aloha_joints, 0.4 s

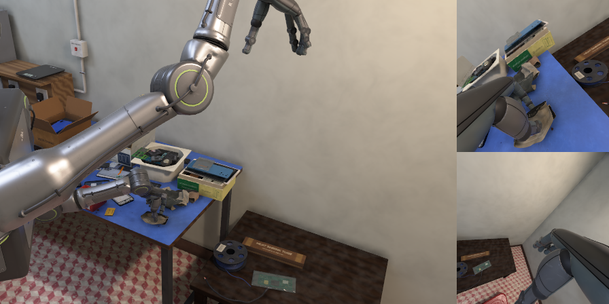R joints 112 5 46 11 -116 27, 739 33 818, 0 0 -100, 100 0 0, 114, tips 18 -13 147, 25 124 148, 5 125 149, -15 125 145, -33 123 122. L joints 1 17 104 -10 -85 54, 512 447 20, -3 -4 -100, -62 -79 5, 12, tips 18 -36 148, 17 -79 150, 8 -52 89, -12 -48 79, -25 -47 71. Torso joints 843. Camera 302 -856 1054, 31 82 -48, 94 -32 7
[0.015, 0.297, 1.822, -0.182, -1.478, 0.945, 0.10, 0.018, -0.036, 0.148, 0.017, -0.079, 0.150, 0.008, -0.052, 0.089, -0.012, -0.048, 0.079, -0.025, -0.047, 0.071, 1.947, 0.095, 0.797, 0.194, -2.027, 0.469, 1.00, 0.018, -0.013, 0.147, 0.025, 0.124, 0.148, 0.005, 0.125, 0.149, -0.015, 0.125, 0.145, -0.033, 0.123, 0.122, 0.843]

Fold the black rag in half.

[-0.050, 0.189, 1.843, -0.464, -1.301, 0.964, 0.09, 0.018, -0.036, 0.148, 0.017, -0.076, 0.150, 0.008, -0.052, 0.089, -0.012, -0.048, 0.079, -0.025, -0.047, 0.070, 1.946, 0.095, 0.799, 0.194, -2.028, 0.469, 1.00, 0.018, -0.013, 0.147, 0.025, 0.124, 0.148, 0.005, 0.125, 0.149, -0.015, 0.125, 0.145, -0.033, 0.123, 0.122, 0.843]
